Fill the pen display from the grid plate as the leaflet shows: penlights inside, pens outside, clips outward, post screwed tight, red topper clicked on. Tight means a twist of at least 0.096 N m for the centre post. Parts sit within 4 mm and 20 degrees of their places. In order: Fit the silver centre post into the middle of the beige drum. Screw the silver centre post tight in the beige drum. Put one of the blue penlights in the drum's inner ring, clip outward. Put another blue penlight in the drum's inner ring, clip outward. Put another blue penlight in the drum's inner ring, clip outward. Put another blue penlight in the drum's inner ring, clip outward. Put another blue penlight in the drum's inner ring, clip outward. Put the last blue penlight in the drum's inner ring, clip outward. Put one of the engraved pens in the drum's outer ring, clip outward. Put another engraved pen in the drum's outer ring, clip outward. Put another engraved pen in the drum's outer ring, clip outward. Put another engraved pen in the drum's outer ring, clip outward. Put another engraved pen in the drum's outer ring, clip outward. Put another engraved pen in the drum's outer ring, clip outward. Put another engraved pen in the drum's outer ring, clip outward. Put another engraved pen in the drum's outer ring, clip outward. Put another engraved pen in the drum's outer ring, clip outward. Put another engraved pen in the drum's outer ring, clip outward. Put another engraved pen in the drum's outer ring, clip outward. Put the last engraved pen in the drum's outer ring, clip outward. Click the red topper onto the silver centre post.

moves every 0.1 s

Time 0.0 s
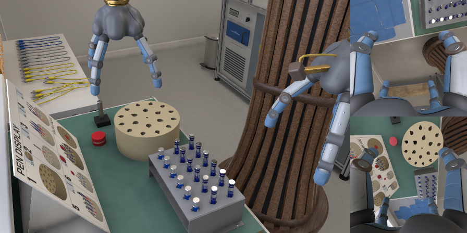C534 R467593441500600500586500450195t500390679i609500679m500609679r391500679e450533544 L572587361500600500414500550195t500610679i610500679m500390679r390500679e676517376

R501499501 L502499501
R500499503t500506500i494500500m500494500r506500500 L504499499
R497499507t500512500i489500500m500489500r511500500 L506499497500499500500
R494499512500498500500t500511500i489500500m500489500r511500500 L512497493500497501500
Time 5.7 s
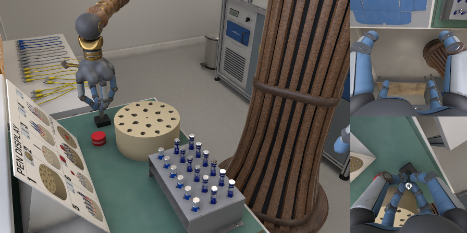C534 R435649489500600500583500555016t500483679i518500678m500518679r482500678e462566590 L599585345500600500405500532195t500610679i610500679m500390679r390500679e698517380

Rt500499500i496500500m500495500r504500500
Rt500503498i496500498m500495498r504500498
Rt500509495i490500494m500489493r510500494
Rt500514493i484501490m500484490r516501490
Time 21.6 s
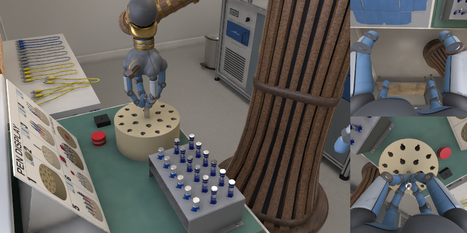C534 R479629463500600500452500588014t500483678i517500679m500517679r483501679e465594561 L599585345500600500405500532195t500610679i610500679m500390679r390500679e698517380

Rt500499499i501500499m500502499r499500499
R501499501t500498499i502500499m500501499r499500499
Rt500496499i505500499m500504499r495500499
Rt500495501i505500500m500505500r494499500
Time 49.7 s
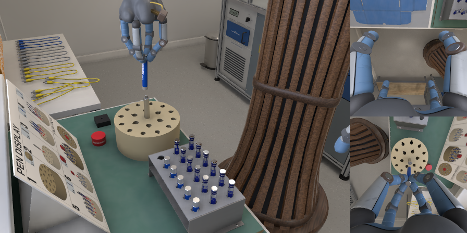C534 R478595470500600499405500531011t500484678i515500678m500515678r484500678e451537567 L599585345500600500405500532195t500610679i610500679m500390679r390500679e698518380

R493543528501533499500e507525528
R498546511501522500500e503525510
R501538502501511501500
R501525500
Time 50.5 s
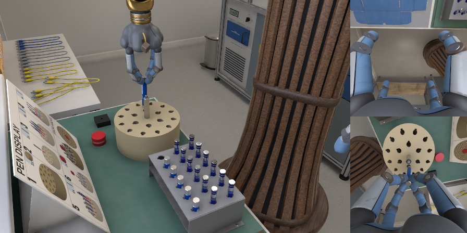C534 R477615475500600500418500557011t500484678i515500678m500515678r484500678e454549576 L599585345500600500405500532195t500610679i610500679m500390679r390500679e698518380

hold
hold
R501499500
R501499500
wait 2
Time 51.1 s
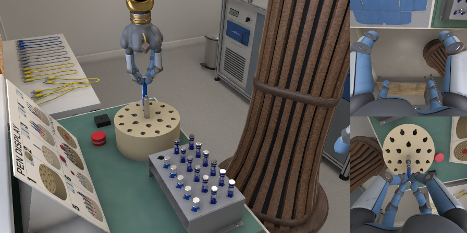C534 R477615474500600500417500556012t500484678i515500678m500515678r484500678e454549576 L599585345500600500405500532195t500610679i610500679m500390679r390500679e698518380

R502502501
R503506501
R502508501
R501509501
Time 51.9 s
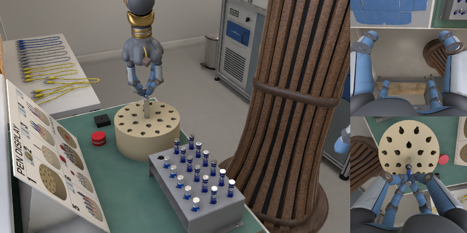C534 R477626474501600501417500556012t500484678i515500678m500515678r484500678e455555576 L599585345500600500405500532195t500610679i610500679m500390679r390500679e698518380

R500522501t500506497i492500496m500491495r508500496
R500519501t500507497i491500495m500490495r509500495
R501514500i490500494m500489494
R501508500t500506497i492500496m500491495r508500496
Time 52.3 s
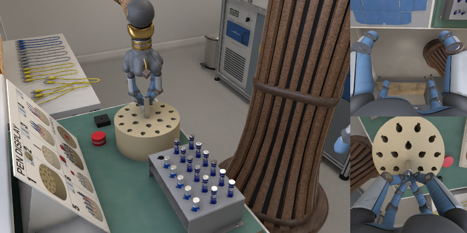C534 R477634474501600501417500556011t500484678i515500678m500515678r484500678e456560576 L599585345500600500405500532195t500610679i610500679m500390679r390500679e698518380

R502503501t500505498i493500497m500492496r506500497
R501500501t500504498i494500497m500493496
hold
hold
R501500501t500504498i495500497m500494497r504500497
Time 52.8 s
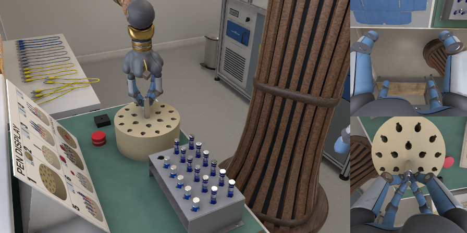C534 R477635474500600500417500556012t500484678i516500678m500515678r484500678e456560576 L599585345500600500405500532195t500610679i610500679m500390679r390500679e698518380

Rt500501499i498500499m500498499r501500499
Rt500499500i501500500m500501500r499500500
R501498500t500498500i502500500m500501500r499500500
R501497500t500498500i502500500m500502500r498500500
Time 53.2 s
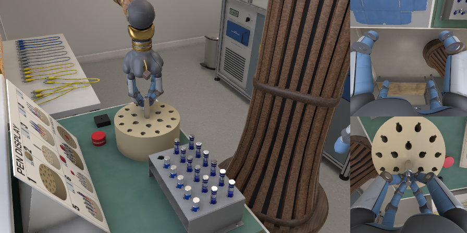C534 R477634474500600500417500556015t500482678i517500678m500517679r482500678e456560576 L599585345500600500405500532195t500610679i610500679m500390679r390500679e698518380

R501494501t500500499i500500499m500500499r501500500
R501484501t500498500i503500500m500503500r497500500
R501472500m500504500e496485497
R501458500t500497501i504500501e495476495
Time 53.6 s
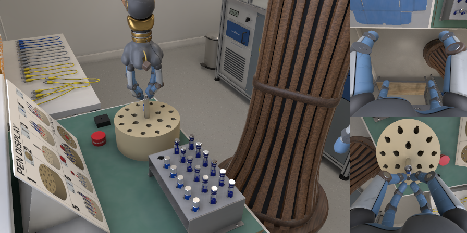C534 R477625474500600500417500556020t500480678i520500678m500520678r480500678e455557576 L599585345500600500405500532195t500610679i610500679m500390679r390500679e698518380

R502448497500498500500r498500501e494471490
R509454477500486500500e490474467
R515468454500473500500e488479441
R519483439501462500500e489486428
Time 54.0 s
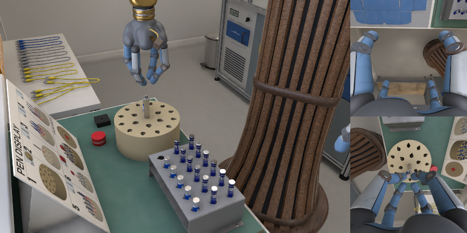C534 R481608460500600500405500530022t500479679i521500679m500521678r478500679e451545564 L599585345500600500405500532195t500610679i610500679m500390679r390500679e698518380

R521494434500454500500e495494424
R522499434500452500500e501499425
R521500436499452500500e506497429
R521507438499453500500e511503432
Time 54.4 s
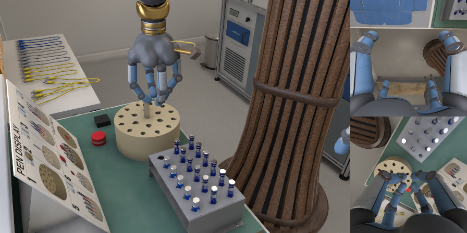C534 R490608431500600501409501458022t500479679i521500679m500521678r478500679e451543531 L599585345500600500405500532195t500610679i610500679m500390679r390500679e698518380

R520513440499454500500e514507438
R517526448498458500500e516513447
R513537458498463500500e515520460
R507538475498476501500e511519475
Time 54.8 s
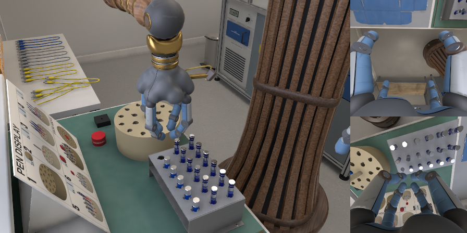C534 R497621409501600501449502414022t500479679i521500679m500521678r479500679e457547507 L599585345500600500405500532195t500610679i610500679m500390679r390500679e698518380

R503535492498490501500e506518490
R500530500498497500500
R499527502
R499525502
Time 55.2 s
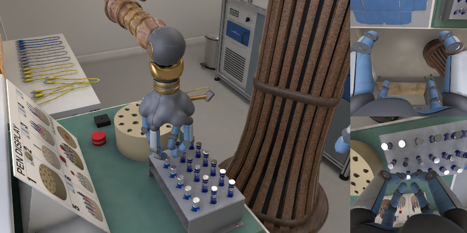C534 R497634408500600500454500411022t500479679i521500679m500521678r479500679e459555505 L599585345500600500405500532195t500610679i610500679m500390679r390500679e698518380

R500523501
R500517501
R501510502
R500504502
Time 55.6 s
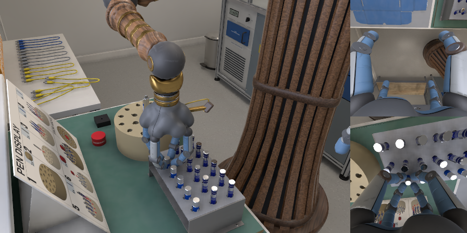C534 R497641408500600500454500411022t500479679i521500679m500521678r479500679e460560505 L599585345500600500405500532195t500610679i610500679m500390679r390500679e698518380

Re501498496
hold
hold
hold
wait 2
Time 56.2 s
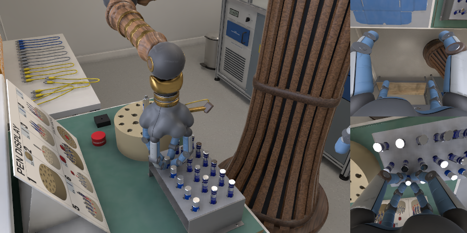C534 R496641408500600500454500411022t500479679i521500679m500521678r479500679e459559505 L599585345500600500405500532195t500610679i610500679m500390679r390500679e698518380

R500499502
hold
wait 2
Rt500505500i495500500m500496500r505500500
hold
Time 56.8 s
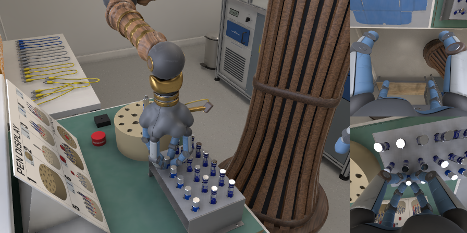C534 R496641408500600500453500411021t500480679i521500679m500521678r479500679e459559505 L599585345500600500405500532195t500610679i610500679m500390679r390500679e698518380

Rt500505500i495500500r505500500
Rt500504500i495500500m500496500r505500500
Rt500501500i498500499m500499500r502500499
Rt500503497i494500496m500495497r506500496
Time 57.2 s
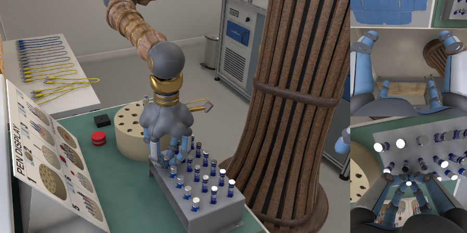C534 R496641408500600500454500411014t500484679i517500679m500517679r484500679e459559505 L599585345500600500405500532195t500610679i610500679m500390679r390500679e698518380

Rt500506495i490500493m500491494r510500493
Rt500508495i488500493m500489494r512500493
R500494501r511500494
R501482502m500491495
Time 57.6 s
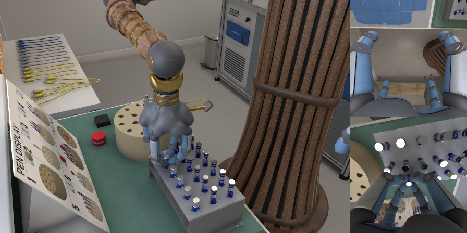C534 R496639408500600500454500411011t500485678i515499678m500516678r485500678e459559505 L599585345500600500405500532195t500610679i610500679m500390679r390500679e698518380

R501467502t500506497
R500454501e498476496
R500444501e498470496
R499437503501501500500e499466495
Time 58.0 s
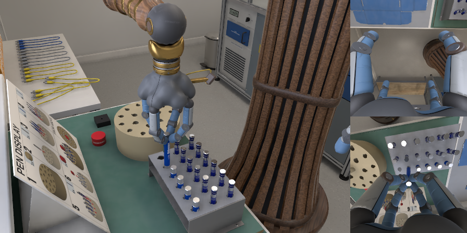C534 R496618408500600499453499412011t500485678i515499678m500516677r485500678e458548506 L599585345500600500405500532195t500610679i610500679m500390679r390500679e698518380

R496435508501505500500e497466502 Le496503498
R492437518500511500500e495469512 Le495502498
R485446532500515500500e491472527
R479459546501517499500
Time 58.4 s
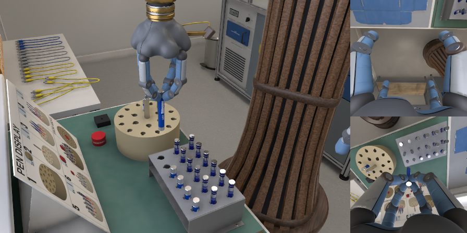C534 R492592418499600499438499421011t500485678i515499678m500516677r485500678e455534513 L599585345500600500405500532195t500610679i610500679m500390679r390500679e698518380

R474472554501519499500
R471485559501519500500e489494557
R470497561501518500500e492499561
R470505561501518499500e495508564
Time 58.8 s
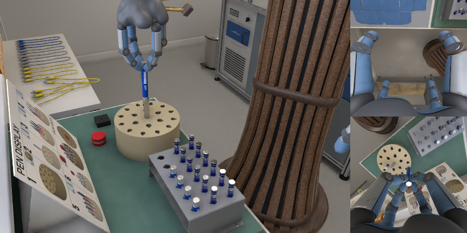C534 R479587444499600499419499441011t500485678i515499678m500516677r485500678e450531540 L599585345500600500405500532195t500610679i610500679m500390679r390500679e698518380

R472516558501519499500e499513561
R475529553501519500500e503518556 Le495501498
R480540543501517500500e504524545
R487546528501513500500e504527528 Le496499499
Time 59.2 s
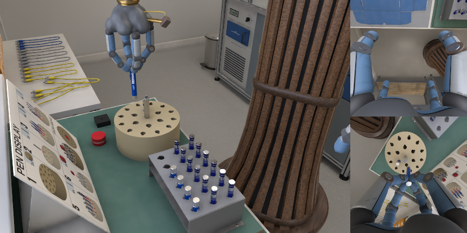C534 R469602465500600499406500465011t500485678i515499678m500516677r485500678e451539566 L599585345500600500405500532195t500610679i610500679m500390679r390500679e698518380

R494543515501508500500e503525514
R499532506
R501520502
hold
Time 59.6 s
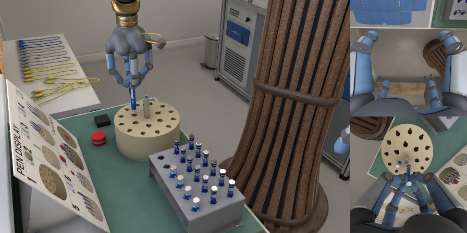C534 R468615467500600500405500470011t500485678i515499678m500516677r485500678e452548571 L599585345500600500405500532195t500610679i610500679m500390679r390500679e698518380

R502500501
hold
hold
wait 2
R501499499
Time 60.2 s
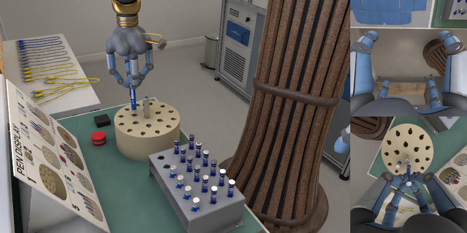C534 R468615467500600500405500469011t500485678i515499678m500516677r485500678e452548571 L599585345500600500405500532195t500610679i610500679m500390679r390500679e698517380

hold
hold
Rr510499495
hold
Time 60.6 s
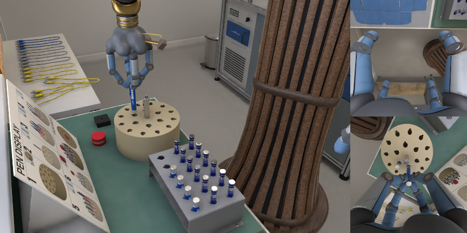C534 R468615467500600500405500469011t500485678i515499678m500516677r485500678e452548570 L599585345500600500405500532195t500610679i610500679m500390679r390500679e698517380

hold
R502501501
R503504501
R502507501
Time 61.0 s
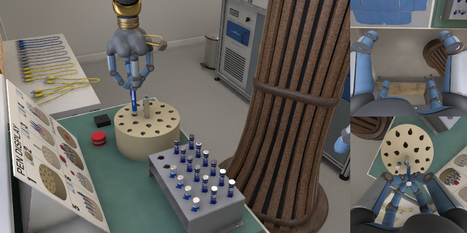C534 R469616467500600500405500469011t500485678i515499678m500516677r485500678e452548570 L599585345500600500405500532195t500610679i610500679m500390679r390500679e698517380

R501509501
R501512501
R501516501
R501520500e501511496
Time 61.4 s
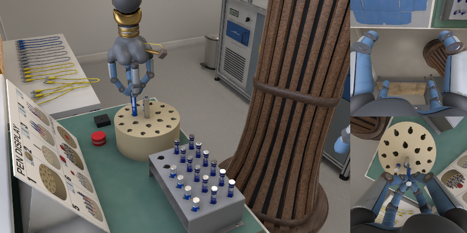C534 R469623467500600500405500469011t500485678i515499678m500516677r485500678e453552571 L599585345500600500405500532195t500610679i610500679m500390679r390500679e698517380

R501523500e501511496
R501522500e501512497
R501519501e501511498
R500514501e501509497
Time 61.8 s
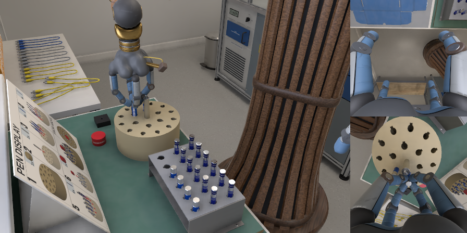C534 R469633467500600500405500469011t500485678i515499678m500516677r485500678e454557570 L599585345500600500405500532195t500610679i610500679m500390679r390500679e698518380

R501509501e501507497
Re500503498
R501500501
hold
hold
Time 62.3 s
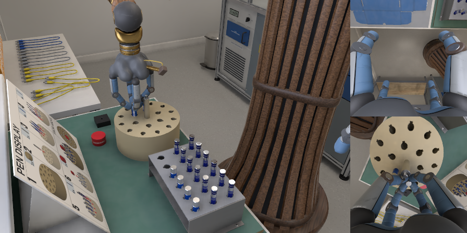C534 R469634467500600500405500469011t500485678i515499678m500516677r485500678e454558571 L599585345500600500405500532195t500610679i610500679m500390679r390500679e698517380

R501500500t500506497i492500496m500493496r508499496
Rt500502499i497500499m500497499r503500499
Rt500499500i501500500m500501500r499500500
R501498501t500499500i501500500m500501500r499500500
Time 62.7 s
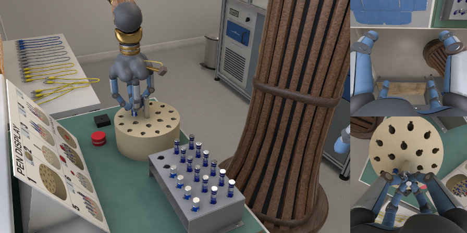C534 R469635467500600500405500469013t500484678i517499679m500517678r483500679e454559570 L599585345500600500405500532195t500610679i610500679m500390679r390500679e698517380

R501497501t500498499i502500499m500502499r498500499
R501494501t500501499i499500499m500499499r501500499
R501485501t500498500i502500500m500502500r498500500
R501475500i502500500
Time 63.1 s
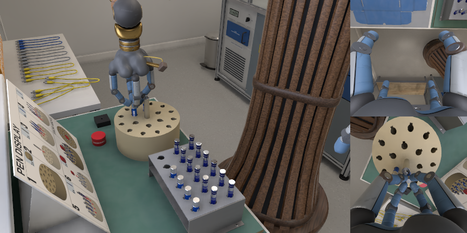C534 R469630467500600500405500469016t500482678i518499678m500518677r482500678e454557571 L599585345500600500405500532195t500610679i610500679m500390679r390500679e698517380

R501462500t500497500r497500500e496479496
R503453498500501500500t500498500i502500500e495472494
R510454484500504500500t500498501i502500501m500502501r498500501e493474477
R517462467500508500500r498500501
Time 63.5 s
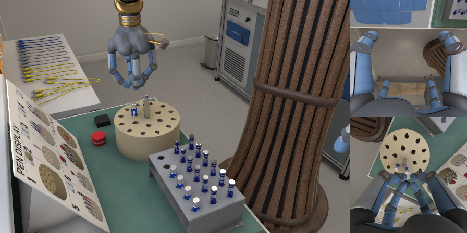C534 R471611462499600499404499474021t500480678i520499678m500520678r479500679e452547567 L599585346500600500405500532195t500610679i610500679m500390679r390500679e698518380

R524477452501514500500t500499501
R528491444501518499500t500499500i501501500
R529498441500519500500e501499430
R529499443499520500500e506497432
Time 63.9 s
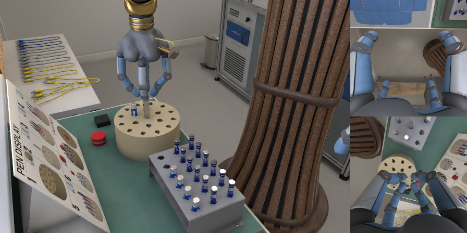C534 R482607437500600501400500501022t500478679i521500679m500521678r479500679e450544540 L599585345500600500405500532195t500610679i610500679m500390679r390500679e698518380

R530501444499520500500e510500434
R529505444499519501500e514503435
R528511444499519501500e518507437
R527517446499519500500e520511444
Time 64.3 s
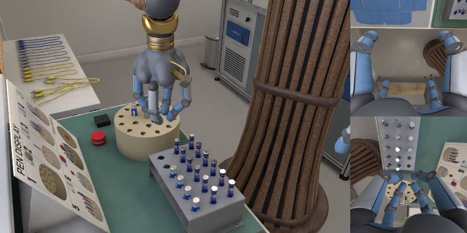C534 R495611412500600502405500530023t500478679i521500679m500521678r479500679e455544511 L599585345500600500405500532195t500610679i610500679m500390679r390500679e698517380

R523528455498517500500e520517454
R517536467498513501500e517520467
R510535483498508501500e511520482
R504531494e506519493
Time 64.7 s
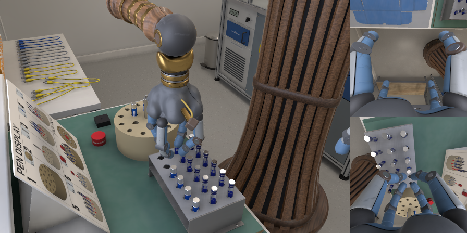C534 R501625399500600501411499546023t500478679i521500679m500521678r479500679e462551496 L599585345500600500405500532195t500610679i610500679m500390679r390500679e698517380

R500528500e504517497
R499526502499500500500e503515499
R499525502
R500522501
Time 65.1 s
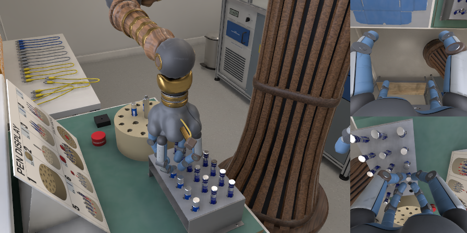C534 R501637399500600500411500546023t500478679i521500679m500521678r479500679e463557496 L599585345500600500405500532195t500610679i610500679m500390679r390500679e698517381

R500517501
R500510501
R500504502
hold
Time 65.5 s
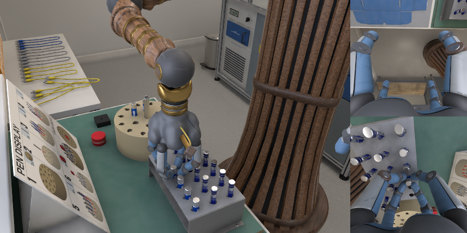C534 R501641399500600500411500546023t500478679i521500679m500521678r479500679e464561496 L599585345500600500405500532195t500610679i610500679m500390679r390500679e698517380

R500499501
hold
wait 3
R500499502
hold
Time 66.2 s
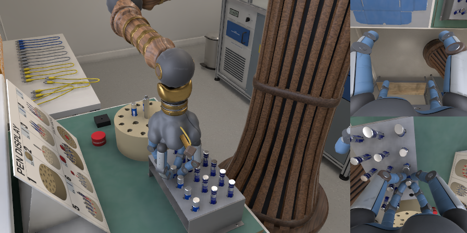C534 R501641399500600500411500546023t500478679i521500679m500521678r479500679e464561496 L599585345500600500405500532195t500610679i610500679m500390679r390500679e698517380

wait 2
Rt500505500i496500500m500496500r505500500
hold
Rt500505500i496500500m500496500r506500500
Rt500504500i495500500m500495500r505500499
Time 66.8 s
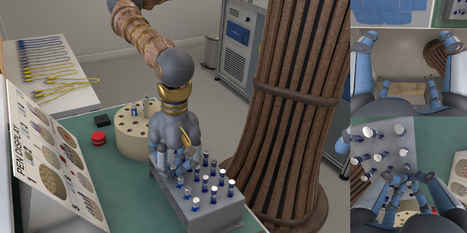C534 R501641399500600500411500546015t500483679i518500679m500518679r483500679e464561496 L599585345500600500405500532195t500610679i610500679m500390679r390500679e698517380

Rt500501499i498500499m500498499r503500498
Rt500504497i494500496m500494496r507500496
Rt500505496i493500495m500492495r508500495
hold
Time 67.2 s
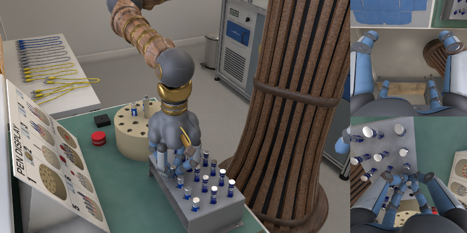C534 R501641399500600500411500546012t500484678i516500678m500516678r485500678e464561496 L599585345500600500405500532195t500610679i610500679m500390679r390500679e698517380

R500493501t500504498m499494497
R500483502
R500469502e498483497
R500456501i494500497e498475495
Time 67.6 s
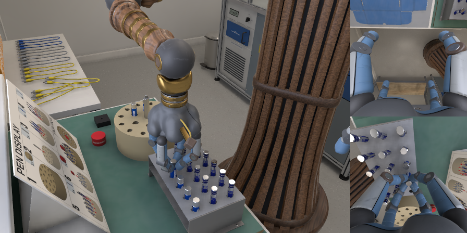C534 R501634399500600500411500546012t500484678i516500678m500516678r485500678e463557497 L599585345500600500405500532195t500610679i610500679m500390679r390500679e698517380

R500446502i493500497m500493496e498473496
R498441505t500505497i492500496m500492495r509500495e497472500
R492446516500498499500t500506497i491500495m499491495r510500495e493472509
R482458534501495499500t500507497i490500495m499490495
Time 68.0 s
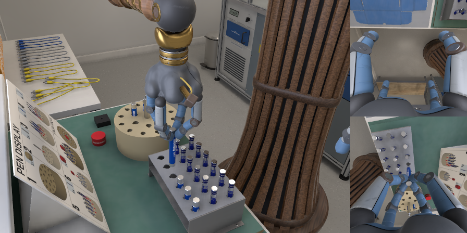C534 R499610402500600499411500545011t500484678i516500678m501516677r485500678e460544499 L599585345500600500405500532195t500610679i610500679m500390679r390500679e698517380

R474473549501494500500
R470484556500493500500e482495551
R469493558501492499500r510500494e484498556
R469498557501493499500
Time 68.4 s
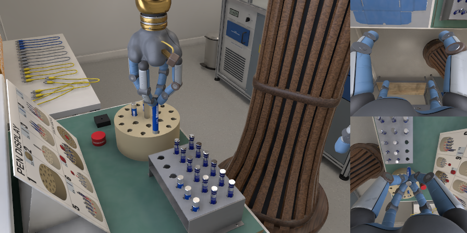C534 R487601425500600499406500535011t500485678i516500678m500516678r485500678e452540523 L599585345500600500405500532195t500610679i610500679m500390679r390500679e698517380

R469503557501493500500
R470507557501492500500e495508558
R473513551501493500500e499508551
R478521542501495500500e502513541
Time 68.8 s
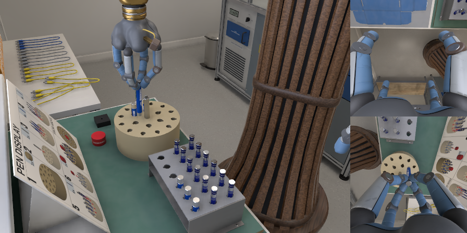C534 R474604448500600499403500524011t500485678i516500678m500516678r485500678e450544550 L599585345500600500405500532195t500610679i610500679m500390679r390500679e698517380

R486525528501497500500e502513527
R494524514e502515509
R499515504t500505497i492501496m499492496r508499496e501510499
R501506501501500500500t500506496i491501495m499491495r509499495
